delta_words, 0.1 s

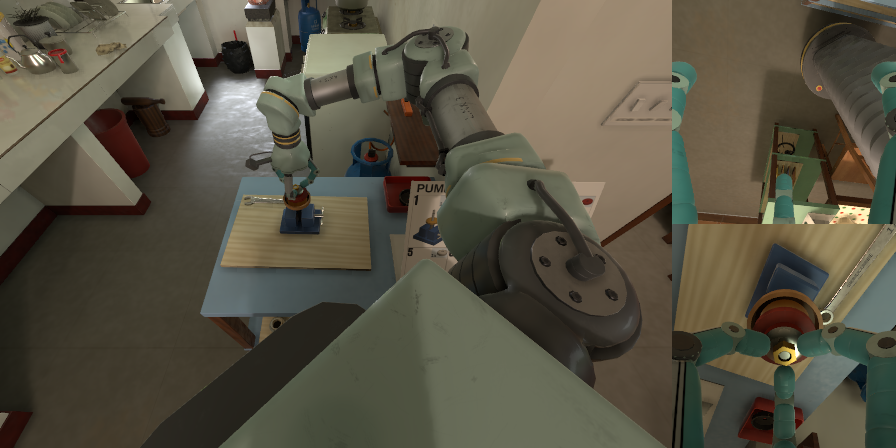R -106 505 500, 0 100 0, 9 0 100, 25, tips 0 -21 132, 18 10 133, -18 11 132. L -433 238 69, 0 100 0, 75 0 66, 142, tips 0 82 147, 71 -41 147, -71 -41 147. Base. Head -41 53. Camera 666, 0 80 60, 100 0 0

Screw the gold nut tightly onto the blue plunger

R up 1 ccw 32 close 1t500500500i500500500m500500500 L right 0 tipaway 0 B500500500
